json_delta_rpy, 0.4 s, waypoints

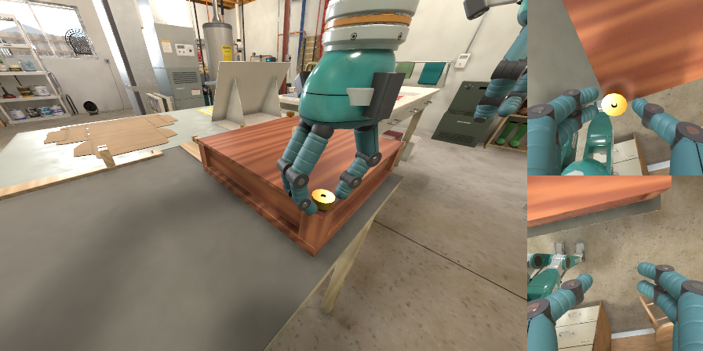R 250 -450 203, 0 0 -100, 7 -100 0, 50, tips 0 -34 146, 12 33 147, -12 33 147. L 300 -199 114, 0 0 -100, -18 -98 0, 37, tips 0 28 145, 12 -26 146, -12 -26 147. Base. Head -30 32. Camera 186 -45 250, 73 -42 -53, -50 -87 0

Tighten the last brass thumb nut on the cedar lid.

{"right": {"rotation": {"roll": 0.1, "pitch": -0.1, "yaw": -0.1}, "thumb": {"thumb_x": 0.0, "thumb_y": 0.0, "thumb_z": 0.1}, "index": {"index_x": 0.0, "index_y": -0.1, "index_z": 0.1}, "middle": {"middle_x": 0.0, "middle_y": 0.3, "middle_z": -0.3}}, "left": {"position": {"x": 0.2, "y": 0.5, "z": -0.1}, "rotation": {"roll": 0.0, "pitch": 0.0, "yaw": 51.9}, "thumb": {"thumb_x": 0.0, "thumb_y": -0.2, "thumb_z": 0.0}, "index": {"index_x": 0.0, "index_y": -0.1, "index_z": -0.1}, "middle": {"middle_x": 0.0, "middle_y": -0.1, "middle_z": -0.1}}, "base": {"forward": -0.1, "left": 0.0, "turn_left": 0.0}, "head": {"pan": 0.1, "tilt": 0.0}}
